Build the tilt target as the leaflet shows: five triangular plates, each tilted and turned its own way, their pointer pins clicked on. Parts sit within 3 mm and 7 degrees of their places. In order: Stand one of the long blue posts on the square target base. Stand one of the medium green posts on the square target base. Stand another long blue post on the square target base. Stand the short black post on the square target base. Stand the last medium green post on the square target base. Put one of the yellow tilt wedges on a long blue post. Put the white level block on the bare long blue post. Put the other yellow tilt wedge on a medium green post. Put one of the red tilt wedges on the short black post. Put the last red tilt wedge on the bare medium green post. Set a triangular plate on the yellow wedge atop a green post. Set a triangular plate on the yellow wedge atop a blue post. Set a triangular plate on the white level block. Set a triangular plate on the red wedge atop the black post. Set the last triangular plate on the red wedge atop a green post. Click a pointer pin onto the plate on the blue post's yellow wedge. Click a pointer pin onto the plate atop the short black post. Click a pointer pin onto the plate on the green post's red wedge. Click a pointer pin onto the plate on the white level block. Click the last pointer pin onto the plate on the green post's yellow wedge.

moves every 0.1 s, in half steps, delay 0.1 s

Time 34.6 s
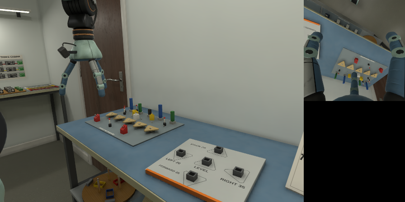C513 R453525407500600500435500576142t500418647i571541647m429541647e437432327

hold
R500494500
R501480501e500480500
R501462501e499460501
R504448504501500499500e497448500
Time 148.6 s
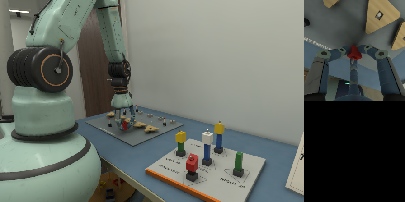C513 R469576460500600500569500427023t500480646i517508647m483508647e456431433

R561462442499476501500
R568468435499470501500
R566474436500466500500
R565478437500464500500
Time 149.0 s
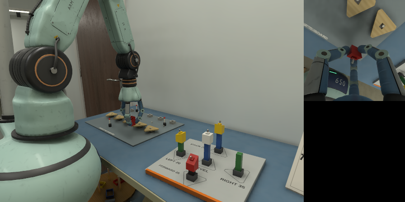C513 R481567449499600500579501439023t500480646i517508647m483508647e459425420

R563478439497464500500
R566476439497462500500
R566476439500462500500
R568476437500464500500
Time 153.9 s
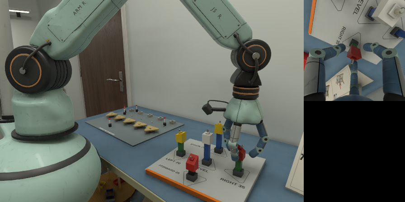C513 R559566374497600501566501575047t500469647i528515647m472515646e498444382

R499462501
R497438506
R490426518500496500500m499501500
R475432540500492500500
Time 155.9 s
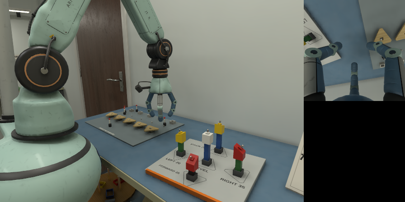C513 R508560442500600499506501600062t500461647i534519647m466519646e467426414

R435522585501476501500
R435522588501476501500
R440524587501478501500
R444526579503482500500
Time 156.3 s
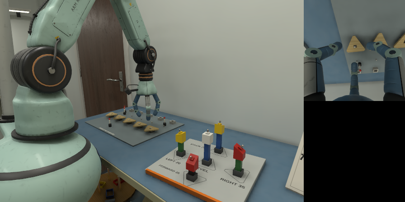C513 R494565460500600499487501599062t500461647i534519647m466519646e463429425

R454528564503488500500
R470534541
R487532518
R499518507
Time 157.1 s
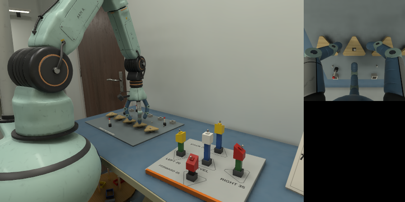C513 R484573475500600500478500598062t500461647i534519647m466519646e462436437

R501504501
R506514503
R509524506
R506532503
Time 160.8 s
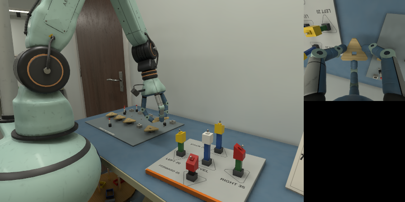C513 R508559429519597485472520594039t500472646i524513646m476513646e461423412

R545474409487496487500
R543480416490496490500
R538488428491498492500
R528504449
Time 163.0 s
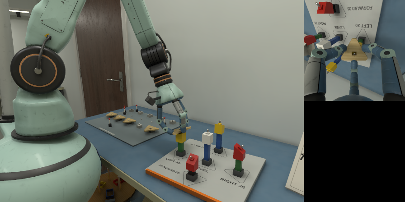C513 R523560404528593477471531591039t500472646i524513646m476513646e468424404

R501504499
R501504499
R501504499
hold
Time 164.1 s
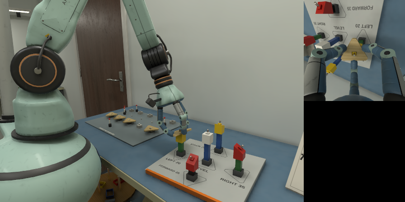C513 R523561404528593477471531591041t500472646i525514646m475514647e469425405

Rt500496500i503502500m497502500
Rt500490500i509505500m491505500
Rt500492500i508505500m492505500
hold
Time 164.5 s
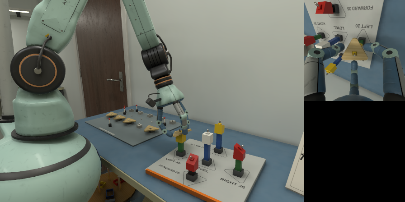C513 R523561404528593477471531591054t500464647i530517647m470517647e469425405

Rm498502500
R500498500t500499500
R494486503
R490474507
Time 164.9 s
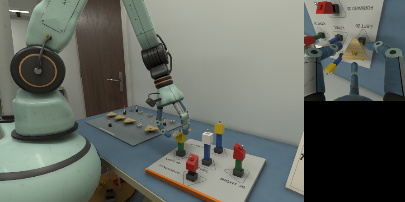C513 R523561404528593477471531591062t500461646i534519647m466519647e469425405

R485468516
R479470527
R468482547501500501500
R455496565503500503500
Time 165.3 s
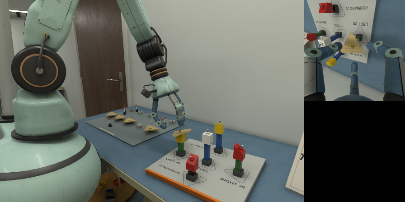C513 R519555408528593477471531591062t500461646i534519647m466520647e462421404

R445508581504502504500
R441512588507502507500
R441512591507502510500
R442512589506502508500
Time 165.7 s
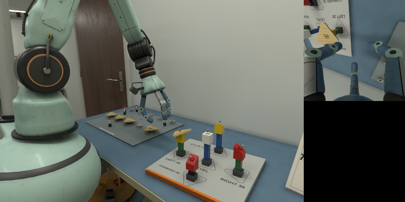C513 R507556426525595480471527592062t500461646i534520647m466520647e458421409

R441512588507504507500
R437514587509504508500
R438514588509502508500
R440514589509502508500
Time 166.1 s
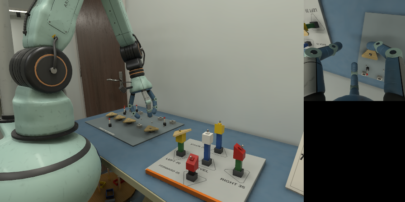C513 R494558445520597484472522594062t500461646i534520647m466520647e455423418

R438514588509502508500
R437512589509502508500
R437512589507504510500
R435512591507504510500
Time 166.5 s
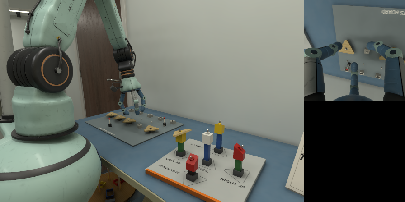C513 R480561465515598488473516595062t500461646i534520647m466520647e452426427

R437512589509502508500
R438512588509502508500
R438512588507504507500
R437510589507504507500
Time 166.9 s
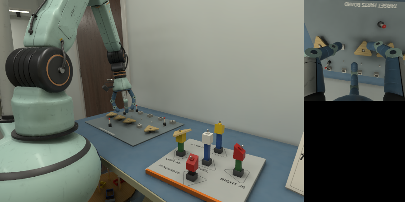C513 R467563484509599492475510596062t500461646i534520647m466520647e448431437

R440512589507502510500
R441514588507502510500
R441516588509504508500
R442514584507504507500
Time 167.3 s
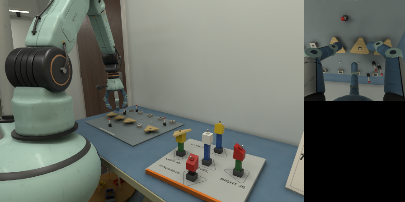C513 R453566503504600496476505597062t500461646i534520647m466520647e444438447

R447516579506502506500
R451520572504500504500
R466526548
R483530526
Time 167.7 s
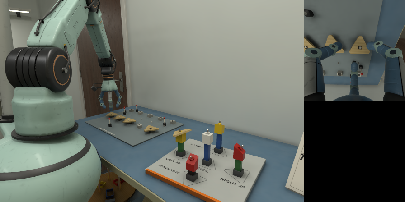C513 R442570519500600499477501597062t500461646i534520647m466520647e439446456

R496520510
hold
hold
hold
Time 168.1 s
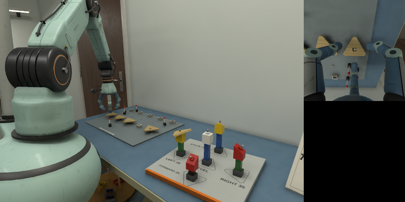C513 R441573521500600499477501597062t500461646i534520647m466520647e438450459

R504512504
R507524507
R506532506
R503530503
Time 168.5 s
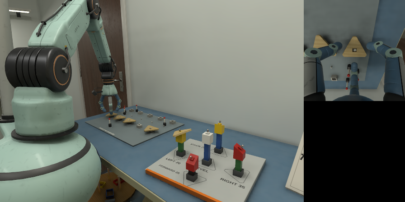C513 R442576522500600499477501597062t500461646i534520647m466520647e439452461

R501518501
hold
R500500500
hold
Rt500510500i491495500m509495500
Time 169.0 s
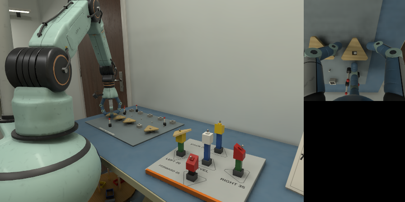C513 R442580522500600499477501597062t500461646i534520647m466520647e439454463

Rt500513500i489494500m511494500
hold
hold
Rt500503500i496497500
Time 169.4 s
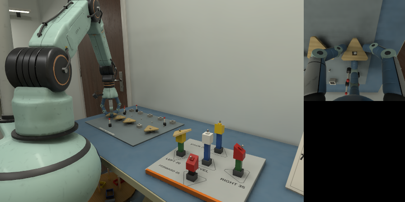C513 R442580522500600499477501597041t500472647i525515647m475515647e439454463

Rt500504500i494496499m504497499
Rt500505499i492495498m506496498
Rt500506498i490494497m507495497
Rt500507497i489493495m509494496
Ri488493495m510494496
hold
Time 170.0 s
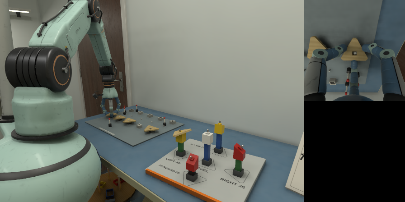C513 R442580522500600499477501597039t500472647i524514647m476513647e439454463

hold
R500486500
R504470499501502501500
R511454491501504501500
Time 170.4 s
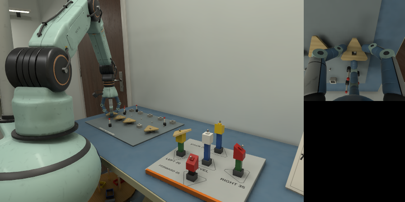C513 R442578522500600500477500597039t500472647i524514647m476513647e439454462

R523446477499508501500
R545450455496520501500
R566464439496534501500
R579474429494550503500
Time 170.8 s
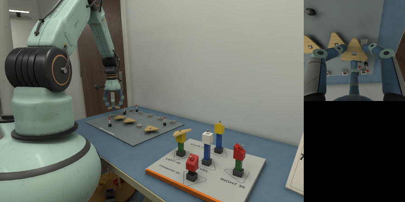C513 R449567515499600499489501599039t500472647i524514647m476513647e442445455

R582478426492562503500
R583480422490566501500
R582482418490566501500
R583486416489568500500
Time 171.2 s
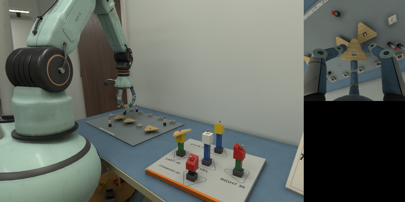C513 R467563499495600495534506594039t500472647i524514647m476513647e451438445

R583490419489566500500
R583490422487566499500
R583488422487566499500
R582486420486566497500
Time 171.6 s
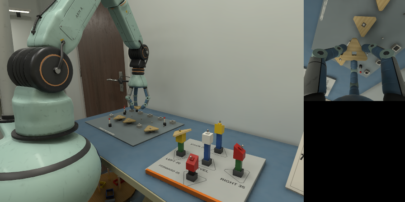C513 R485560481491599491575513565039t500472647i524514647m476513647e459434436

R582484423486566497500
R583484422484566496500
R583486422483564494500
R583488422483564494500
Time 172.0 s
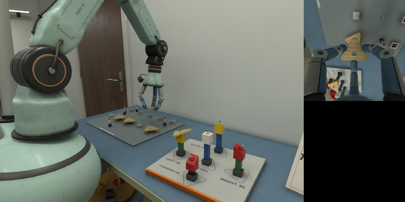C513 R502557463487598486597516520039t500472647i524514647m476513647e468433428

R583488425483566494500
R583486425482566493500
R583484425480564492500
R582484423482564490500
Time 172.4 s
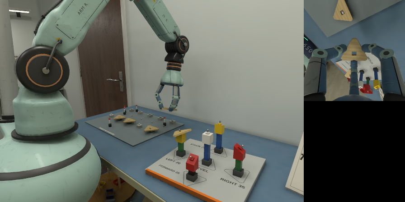C513 R520553446482597482595511469039t500472647i524514647m475513647e476435422

R582484423482564490500
R584484423479562490500
R586486422479562490500
R583488422480558489500
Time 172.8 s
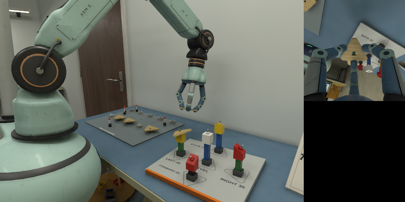C513 R538550429479595477570499428039t500472647i524514647m475513647e486439415

R580490422480554489500
R573496429484540490500
R562502440490524493500
R539514457494512497500
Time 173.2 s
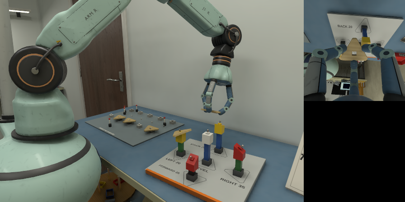C513 R554548413476594474540485409039t500472647i524514647m476513647e496445409

R517522474
R506516489
hold
hold
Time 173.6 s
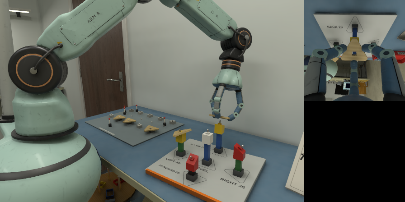C513 R558551408476593473537483408039t500472647i524514647m476513647e500450406

hold
R500506500503498497500
R500510497506498494500
R499512496
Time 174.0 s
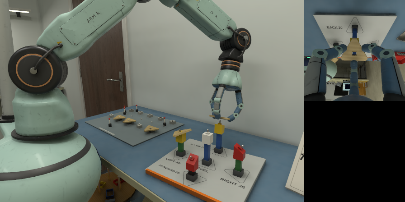C513 R558552408477594474537484409039t500472647i524514647m476513647e500449406

R497512494
R497512497
R499508499
R497506500
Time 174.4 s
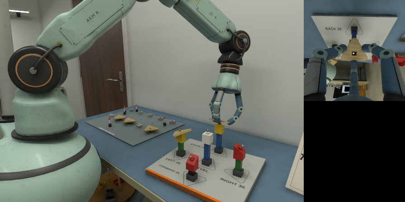C513 R558555407478594475537485408039t500472647i524514647m476513647e499449406

hold
R500500500
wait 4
R499500501
hold
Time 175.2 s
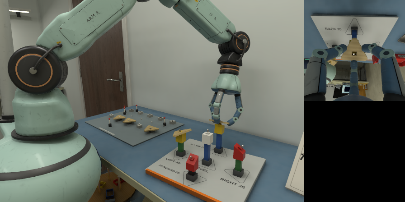C513 R557555407478595475537485408039t500472647i524514647m476513647e500449406

R500502500
R499504499
R499504499
R499504499
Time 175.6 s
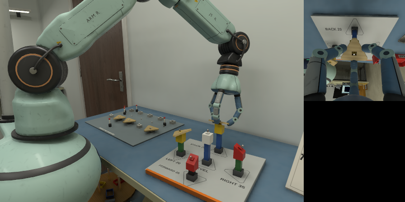C513 R557556407478594475537485408039t500472647i524514647m476513647e500449406

hold
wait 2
Rt500501500i499500500m501500500
Rt500500501i499500500m501500500
Rt500498500i502501500m498501500
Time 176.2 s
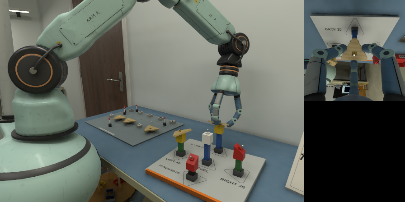C513 R557556407478595475537485408040t500472647i524514647m475513647e500449406

Rt500496499i503502499m497502499
Rt500490499i509505499m491505499
Ri509505500m492505500
hold
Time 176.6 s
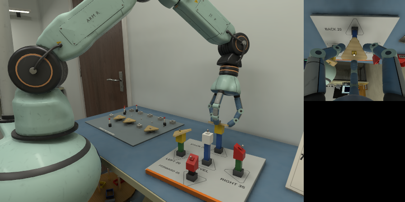C513 R557556407478595475537485408049t500467647i528516647m471515646e500449406

Ri502501500m498502500
R501494501
R504482504
R503472511
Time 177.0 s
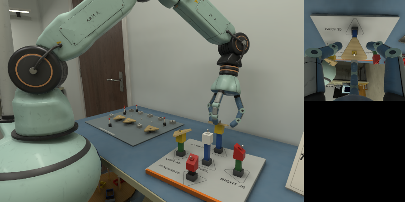C513 R557556407478594475537485408062t500461647i534519647m466519647e500449406

R493468518
R475476531503492503500
R451490547507480504500
R434502561511466506500
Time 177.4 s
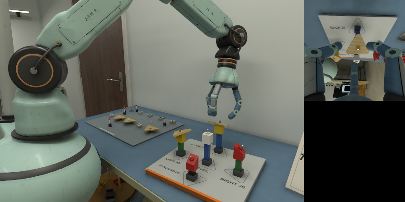C513 R555550411478595476539486409062t500461647i534519647m466519647e497446407

R423510570516448510500
R418514574518436510500
R421514574520430511500
R424512571520430511500
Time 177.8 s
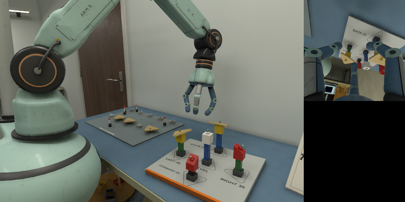C513 R540552426482596478570497429062t500461647i534519647m466519647e487439413

R423514572518430510500
R421516574518430510500
R423516572517430508500
R420518573517428508500
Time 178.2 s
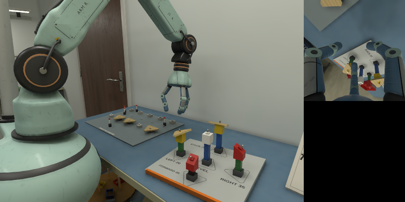C513 R523555442485597483596510475062t500461647i534519647m466519647e478435419

R420518573517428506500
R420518573517428506500
R418516574514428506500
R420516573513430504500
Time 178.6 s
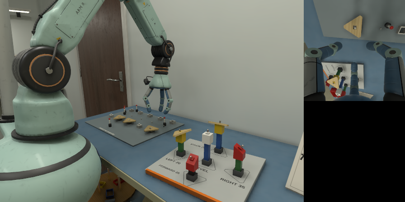C513 R506559458490599487594514530062t500461647i534519647m466519647e470433425

R420516573514428503500
R420516570513428504500
R421514571511428503500
R423514572511428500500
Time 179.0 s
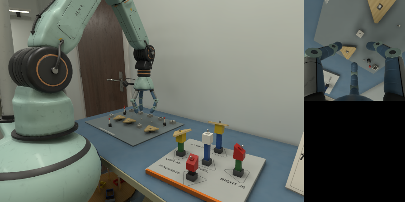C513 R488562474493599491565511576062t500461647i534519647m466519647e462433433

R424516574511428500500
R423518575511428500500
R420518575508428500500
R421516571507438499500
